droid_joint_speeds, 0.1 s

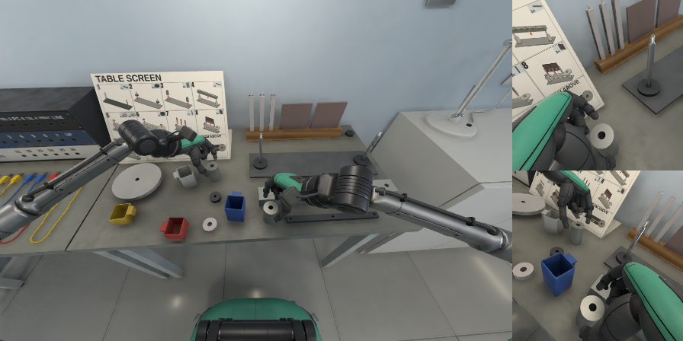R joints 50 57 -59 137 42 -61 61, 396 -42 76, -11 32 -94, 94 35 1, 39, tips 15 10 125, 15 84 125, 6 43 74, -10 40 66, -21 39 60. L joints 49 54 -44 111 57 -58 41, 543 145 76, -6 -34 -94, -98 18 0, 39, tips 15 -9 124, 15 -84 125, 6 -44 75, -10 -40 66, -21 -39 60. Torso joints 181. Base. Head 0 38. Camera 173 0 481, 65 0 -76, 0 -100 0

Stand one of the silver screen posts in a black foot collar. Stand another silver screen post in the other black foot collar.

[-0.10, -0.01, -0.06, -0.05, -0.15, 0.09, 0.00, 0.60, 0.000, 0.000, 0.000, 0.000, 0.000, 0.000, 0.000, 0.000, 0.000, 0.000, 0.000, 0.000, 0.000, 0.000, 0.000, -0.04, -0.04, -0.03, -0.07, -0.05, 0.07, -0.03, 0.59, 0.000, 0.000, 0.000, 0.000, 0.000, 0.000, 0.000, 0.000, 0.000, 0.000, 0.000, 0.000, 0.000, 0.000, 0.000, 0.000, 0.000, 0.000, 0.00, 0.00, 0.00]
